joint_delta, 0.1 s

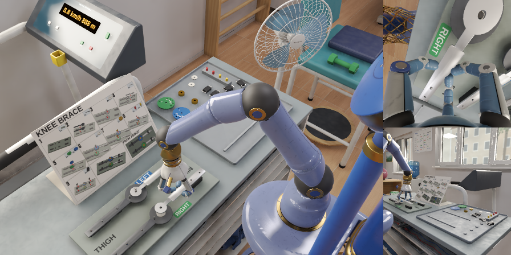R joints -32 29 -6 108 8 51 23, 418 200 54, -15 -1 -99, 99 -3 -15, 21, tips 0 -26 134, 11 10 129, -10 10 130. Torso joints 538. Base. Camera -87 742 1138, 44 -53 -72, -76 -65 1

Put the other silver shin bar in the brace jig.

R500503501499499498497485t500511494i497494497m504493496 B500500500
